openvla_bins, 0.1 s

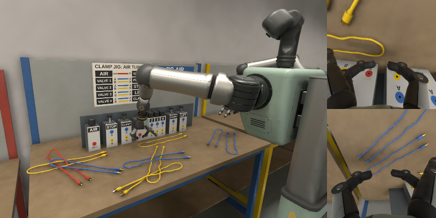R 474 38 1313, -8 94 32, -83 12 -55, 40, tips 0 -30 129, 23 103 129, 0 28 130, -23 102 129. L -146 183 1179, -14 87 47, -83 16 -54, 24, tips 0 22 129, 23 -103 129, 0 -20 130, -23 -103 129. Base. Camera 527, 4 -97 -25

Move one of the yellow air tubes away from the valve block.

128 128 128 128 128 128 80 128 128 128 128 128 128 128 128 128 128 128 128 128 131 129 129 128 128 48 128 128 128 128 128 128 128 128 128 128 128 128 128 128 128
